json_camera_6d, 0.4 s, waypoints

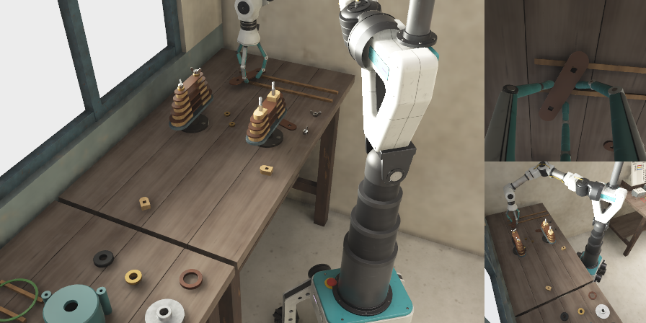R 28 -330 2035, 3 78 63, 63 48 -62, 50, tips 0 -33 200, 26 16 199, -26 16 199. Base. Camera 1051, -3 -78 -63
{"arm": {"position": [0.028, -0.330, 2.035], "rotation": [0.780, -0.408, 0.474, 0.625, 0.477, -0.617], "gripper": 0.050, "thumb": [0.000, -0.033, 0.200], "index": [0.026, 0.016, 0.199], "middle": [-0.026, 0.016, 0.199]}, "base": [0.000, 0.000, 0.000]}

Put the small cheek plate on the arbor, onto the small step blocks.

{"arm": {"position": [0.028, -0.333, 2.031], "rotation": [0.780, -0.408, 0.474, 0.625, 0.478, -0.617], "gripper": 0.035, "thumb": [0.000, -0.029, 0.199], "index": [0.025, 0.012, 0.198], "middle": [-0.026, 0.013, 0.199]}, "base": [0.000, 0.000, 0.000]}
